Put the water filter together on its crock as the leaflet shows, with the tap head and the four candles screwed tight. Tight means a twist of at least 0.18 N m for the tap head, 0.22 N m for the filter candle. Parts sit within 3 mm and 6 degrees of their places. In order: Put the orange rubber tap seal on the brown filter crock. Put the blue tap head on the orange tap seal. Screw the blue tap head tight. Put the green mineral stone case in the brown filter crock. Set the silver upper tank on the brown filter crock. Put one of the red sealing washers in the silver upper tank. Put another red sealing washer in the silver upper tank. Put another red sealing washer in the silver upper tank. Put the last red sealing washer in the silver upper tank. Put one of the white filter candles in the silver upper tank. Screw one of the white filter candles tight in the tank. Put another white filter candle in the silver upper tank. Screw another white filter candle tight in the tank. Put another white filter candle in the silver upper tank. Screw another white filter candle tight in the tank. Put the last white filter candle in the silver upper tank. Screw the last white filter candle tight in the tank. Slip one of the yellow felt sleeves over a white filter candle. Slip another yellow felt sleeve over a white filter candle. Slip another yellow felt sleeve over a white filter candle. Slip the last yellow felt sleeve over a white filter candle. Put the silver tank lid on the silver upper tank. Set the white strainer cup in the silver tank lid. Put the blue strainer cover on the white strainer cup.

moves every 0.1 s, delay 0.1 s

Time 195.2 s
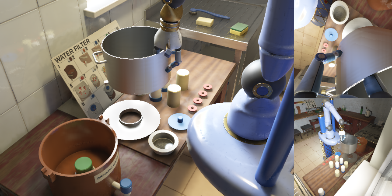C538 R514626452494600508416491553000t500489646i504501646m495502645e578523410

R479496472501490502500e498502499
R480498470501489502500e498502499
R480499470501489503500e496501499
R479498470500490503500e494501499
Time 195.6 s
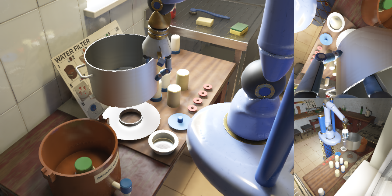C538 R505626439493600507408491539000t500489646i504501646m495502645e576524409

R479498471500490503500e492502499
R478498472501490503500e491502499
R477497471501489503500e490502499
R477496470500489503500e489502499
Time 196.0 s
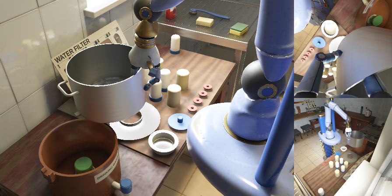C538 R495626426492600506403491524000t500489646i504501646m495502645e571524409

R479496471500490503500e489502499
R480496471500490503500e489502498
R480496470500490503500e488503497
R479497469500490503500e487503496
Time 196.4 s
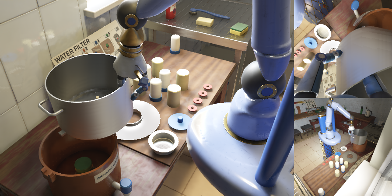C538 R486626412492600504401491508000t500489646i504501646m495502645e564525408

R482501474500491503500e487503496
R485506480500493503500e487504497
R490509487499495503500e490503498
R494510493499497503500e493502499
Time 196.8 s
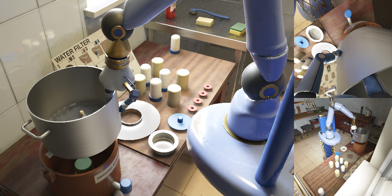C538 R478628402492600503400492496000t500489646i504501646m495502645e556527407

R496508496500498503500e495502500
R496506497e497501500
R497503498
hold
